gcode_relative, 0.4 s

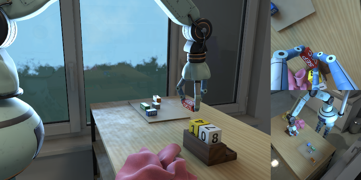R 583 -50 114, 8 5 -100, 50 -86 0, 41, tips 0 -42 146, -2 -1 143, -36 20 147. Base. Camera 98 -677 352, 37 90 -24, 93 -38 0

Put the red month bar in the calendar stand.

G91 G1 X8.9 Y-44.0 Z-10.5 A-0.8 B6.8 C-1.0 S26.1
